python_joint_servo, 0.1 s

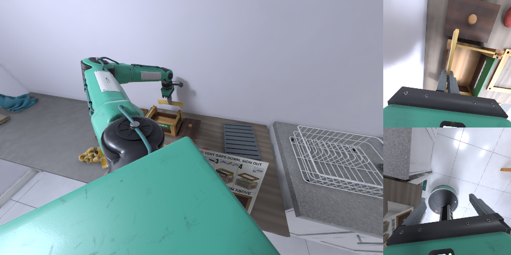R joints 76 73 -78 129 86 -92 76, 429 -330 293, 0 0 -100, -34 -94 0, 110. L joints 74 96 -97 76 98 -67 -67, 364 795 177, 1 0 -100, -72 -70 -1, 5. Torso joints 820. Base. Head 58 48. Camera 95 68 749, 35 57 -75, 85 -53 0
right.servo_j([1.333, 1.274, -1.361, 2.259, 1.506, -1.599, 1.321])
right.gripper.move(0.110)
left.servo_j([1.292, 1.680, -1.700, 1.332, 1.709, -1.174, -1.178])
left.gripper.move(0.005)
torso.move(0.820)
base.move(0.000, 0.000, 0.000)
head.move(1.012, 0.839)

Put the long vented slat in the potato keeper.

right.servo_j([1.333, 1.273, -1.361, 2.257, 1.506, -1.599, 1.320])
left.servo_j([1.272, 1.697, -1.718, 1.283, 1.745, -1.151, -1.264])
left.gripper.move(0.000)
head.move(1.011, 0.839)
